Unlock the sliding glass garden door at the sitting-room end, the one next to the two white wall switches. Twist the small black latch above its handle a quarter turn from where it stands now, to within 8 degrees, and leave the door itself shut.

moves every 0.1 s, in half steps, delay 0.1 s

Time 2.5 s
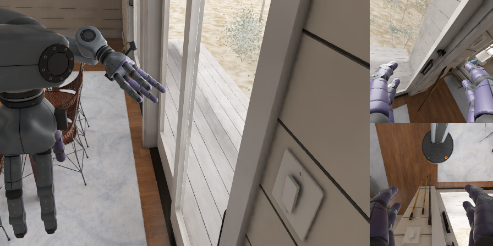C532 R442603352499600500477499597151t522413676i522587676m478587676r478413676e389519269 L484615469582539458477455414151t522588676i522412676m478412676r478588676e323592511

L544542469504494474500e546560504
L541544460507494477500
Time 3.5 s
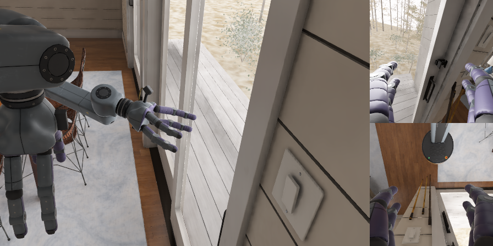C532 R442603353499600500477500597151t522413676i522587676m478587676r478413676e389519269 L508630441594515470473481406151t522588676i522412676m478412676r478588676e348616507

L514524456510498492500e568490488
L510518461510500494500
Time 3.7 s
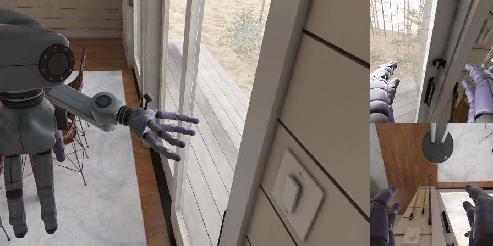C532 R442603353499600500477500597151t522413676i522587676m478587676r478413676e389519269 L510633435595514472473487405151t522588676i522412676m478412676r478588676e352616506

L507516469510500494500
R502500502 L504518474507500495500
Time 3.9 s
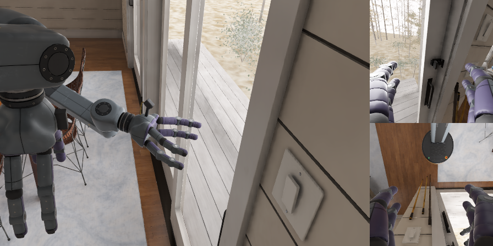C532 R442603352499600500477499597151t522413676i522587676m478587676r478413676e389519269 L512634430595513472473492404151t522588676i522412676m478412676r478588676e355616506

L502512480505500495500
L503508488505500497500
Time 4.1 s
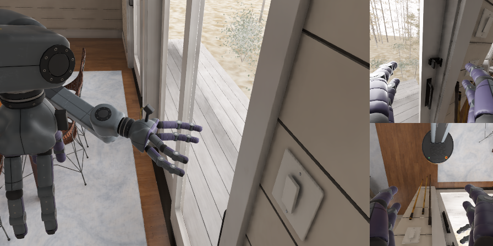C532 R442603352499600500477499597151t522413676i522587676m478587676r478413676e389519269 L512635427595512473473495404151t522588676i522412676m478412676r478588676e357617505

L501506496e543490491
hold
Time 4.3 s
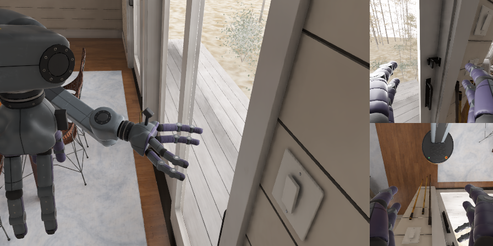C532 R442603352499600500477499597151t522413676i522587676m478587676r478413676e389519269 L512635426596512473474497404151t522588676i522412676m478412676r478588676e358616505

L499504504
hold
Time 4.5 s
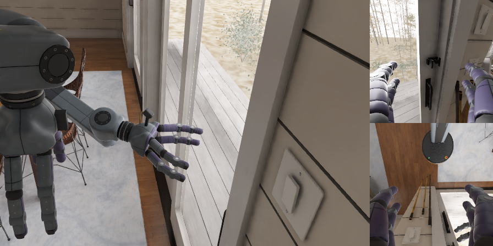C532 R442603352499600500477499597151t522413676i522587676m478587676r478413676e389519269 L512635425596513473474497404151t522588676i522412676m478412676r478588676e358616505

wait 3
L501504506
L500506508
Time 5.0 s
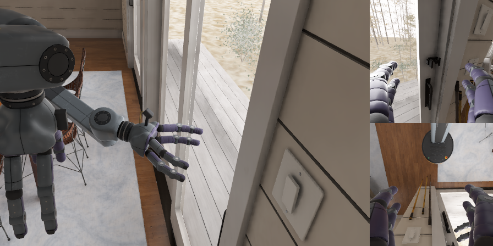C532 R442603352499600500477499597151t522413676i522587676m478587676r478413676e389519269 L512636425596513473474497404151t522588676i522412676m478412676r478588676e358616505

hold
hold
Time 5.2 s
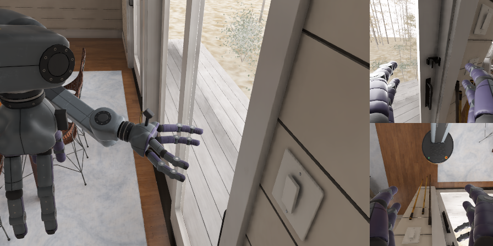C532 R442603352499600500477499597151t522413676i522587676m478587676r478413676e389519269 L512636426596513473473497404151t522588676i522412676m478412676r478588676e358616505

L505504503498498498500t500498500i500502500m500502500r500498500
L513506499498496498500t500490500i500510500m500510500r500490500
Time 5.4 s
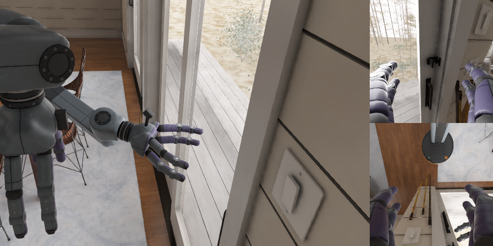C532 R442603352499600500477499597151t522413676i522587676m478587676r478413676e389519269 L512636426596513474474497404151t522587676i522412676m478412676r478588676e358616505

L518508494499494496500t500488500i500512500m500512500r500488500
L520508492501492496500t500490500i500511500m500511500r500489500
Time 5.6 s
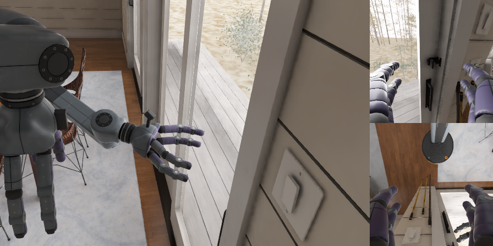C532 R442603352499600500477499597151t522413676i522587676m478587676r478413676e389519269 L514636425596512475475497403142t522581676i522419676m478419676r478581676e359616505

L522506493501490496500t500493500i500511500m500511500r500489500
L526506493499490496500t500495500i500511500m500511500r500489500
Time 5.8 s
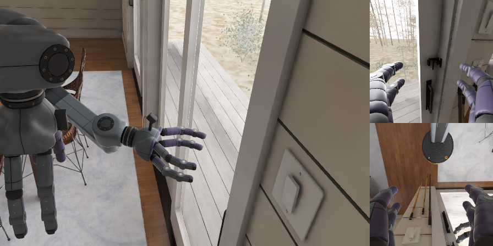C532 R442603352499600500477499597151t522413676i522587676m478587676r478413676e389519269 L517637424597510479480498402126t522573676i522428676m478428676r478572676e364618503

L526508491499490496500t500495500i500511500m500511500r500489500
L526506491499490496500t500494500i500511500m500511500r500489500
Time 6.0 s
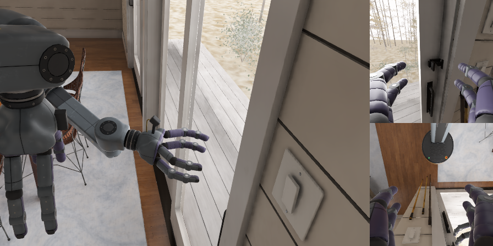C532 R442603352499600500477500597151t522413676i522587676m478587676r478413676e389519269 L520637422598509483483499401115t522570676i522435676m478435676r478565676e368619501

L526506491500488498500t500492500i500511500m500511500r500489500
L527506489500488498500t500492500i500511500m500511500r500489500
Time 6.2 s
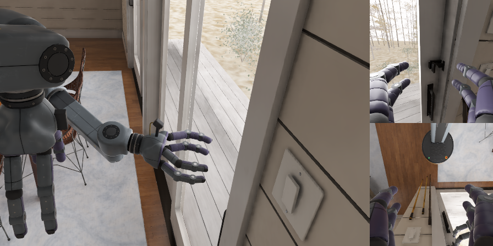C532 R442603352499600500477500597151t522413676i522587676m478587676r478413676e389519269 L522638421599508486486499401107t522567676i522440676m478440676r478560676e369620500

L527506489501490496500t500491500i500512500m500512500r500489500
L526508491499490496500t500491500i500512500m500512500r500488500
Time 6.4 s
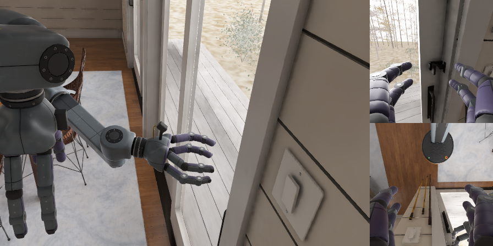C532 R442603352499600500477500597151t522413676i522587676m478587676r478413676e389519269 L526638420599507491491500400091t522560676i522449676m478449676r478551676e375621496

L526508493499490496500t500491500i500512500m500512500r500488500
L524508493500490498500t500491500i500512500m500512500r500488500
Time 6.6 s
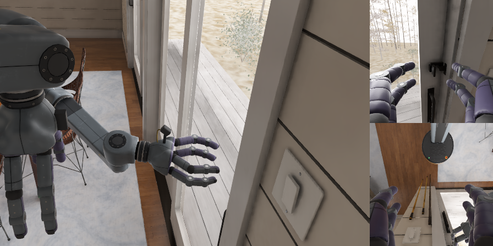C532 R442603352499600500477500597151t522413676i522587676m478587676r478413676e389519269 L529638419600506494495499400078t522553676i522456676m478456676r478544676e379623494

L522508494500490498500t500490500i500512500m500512500r500488500
L520506492500492498500t500488500i500513500m500513500r500488500
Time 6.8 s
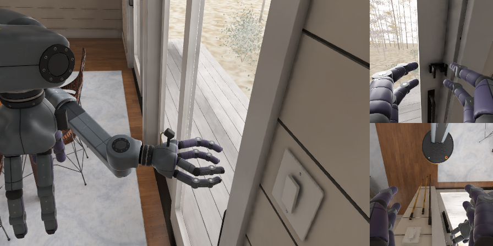C532 R442603352499600500477500597151t522413676i522587676m478587676r478413676e389519269 L532639418600505498498500400064t522547676i522464676m478464676r478537676e382624491

L518506492498492498500t500488500i500513500m500513500r500487500
L516504493498492498500t500488500i500513500m500513500r500487500
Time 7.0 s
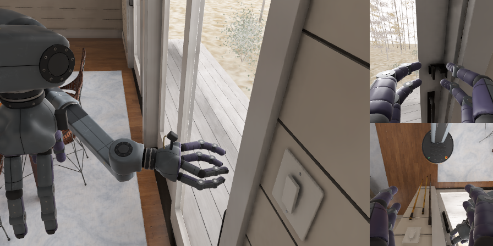C532 R442603352499600500477500597151t522413676i522587676m478587676r478413676e389519269 L534639416600504501501500400048t522539676i522472676m478472676r478529676e384625489

L513506497500496498500t500487500i500506500m500506500r500494500
L510506500t500487500i500505500m500505500r500495500
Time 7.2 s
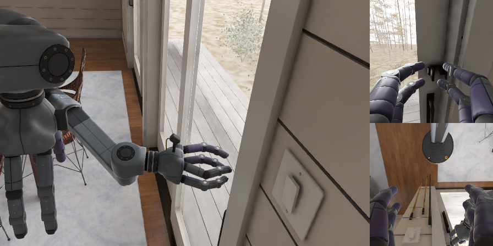C532 R442603352499600500477499597151t522413676i522587676m478587676r478413676e389519269 L536639415600504503503500400034t522531676i522478676m478478676r478523676e386626487

L505504503t500494499i500502499m500502499r500498499
Lt500494497i500512496m500512496r500487496
